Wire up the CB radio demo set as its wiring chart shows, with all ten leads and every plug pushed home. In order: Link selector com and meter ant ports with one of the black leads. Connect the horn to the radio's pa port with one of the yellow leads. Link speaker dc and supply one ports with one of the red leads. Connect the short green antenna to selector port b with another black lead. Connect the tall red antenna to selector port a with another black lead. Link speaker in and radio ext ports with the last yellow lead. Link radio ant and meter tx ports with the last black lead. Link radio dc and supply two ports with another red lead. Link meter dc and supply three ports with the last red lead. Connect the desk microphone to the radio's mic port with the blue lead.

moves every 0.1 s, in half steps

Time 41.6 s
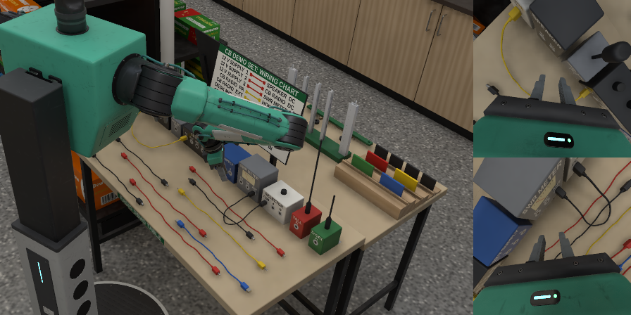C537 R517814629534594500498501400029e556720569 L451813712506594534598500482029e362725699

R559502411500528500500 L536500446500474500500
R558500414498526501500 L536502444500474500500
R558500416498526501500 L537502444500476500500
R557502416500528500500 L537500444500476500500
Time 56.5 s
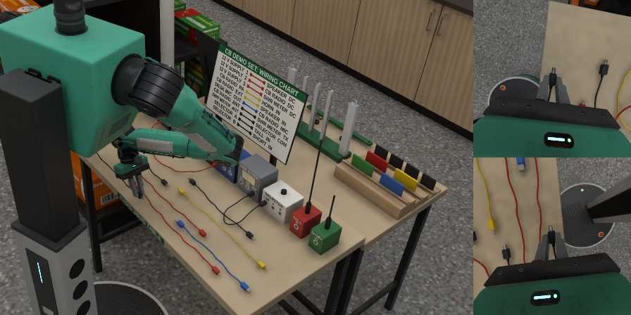C537 R442823613524594476429500430014e514754595 L388823677480594527580500561014e322729688

R541448494500466500500e542440544 L541450494500524500500
R555458497500464500500 L557458492501526502500
R561468497498462501500 L567466490501526502500
R562476498497462499500 L569474485500526500500
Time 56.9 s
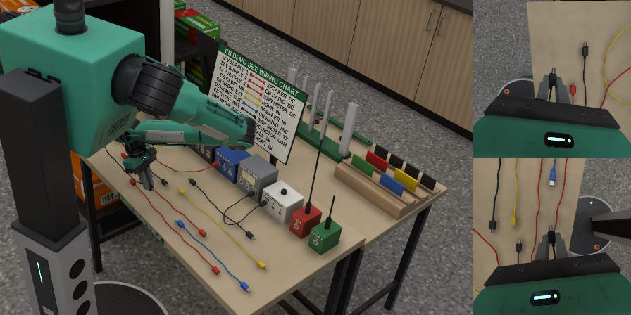C537 R453814613529594483451500413014e524743601 L400814675485594530590501544014e329728692

R561480501499464498500 L573478483502526499500
R560484504500464500500 L575484482502526499500
R559486506500464500500 L576490484500526500500e573504514
R561490506500464500500 L575492482500526500500
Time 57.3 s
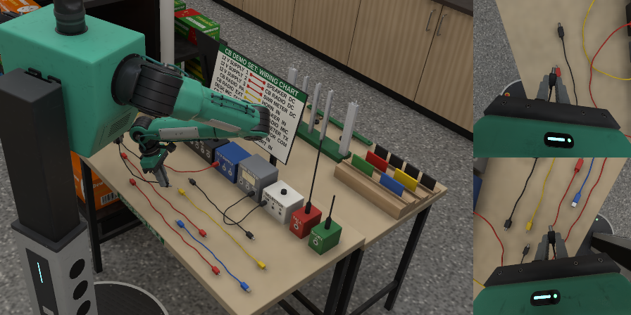C537 R466811614533594492477500403014e534732600 L416811672491594533597500526014e343729695

R561492506500462500500 L577494482500526500500
R563494507500462500500e546460475 L576496480499526498500
R562496509500464500500e545462468 L575498478499526498500
R562498509500464500500 L577498477500526500500
